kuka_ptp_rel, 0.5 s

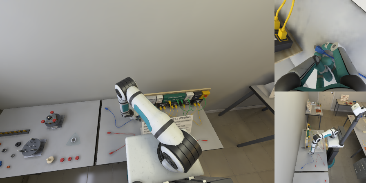R joints -30 79 95 -73 34 26, 481 94 818, 19 -50 -84, 30 85 -44, 26, tips 0 32 89, 19 -6 147, -6 -8 127, -12 17 146, 18 4 104. Torso joints 937. Base. Camera 16 179 1874, 59 -9 -80, -14 -99 0

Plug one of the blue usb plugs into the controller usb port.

GRIP(17.8)
SET_index({index_x -21.4, index_y 6.8, index_z -11.9})
SET_ring({ring_x 12.8, ring_y -17.6, ring_z -10.5})
